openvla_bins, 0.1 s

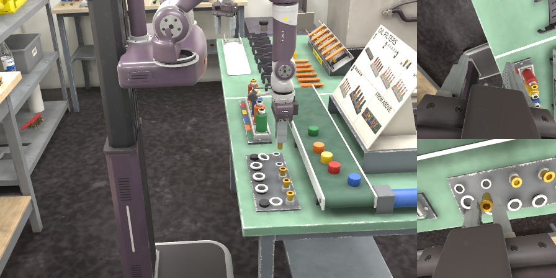R 220 -8 1483, 3 88 47, 3 47 -88, 21. L 70 -446 2029, 3 88 48, 86 22 -46, 57. Base. Camera 1683, -4 -88 -47

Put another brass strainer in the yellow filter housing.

128 128 128 128 128 128 0 128 128 128 128 128 128 154 128 128 128
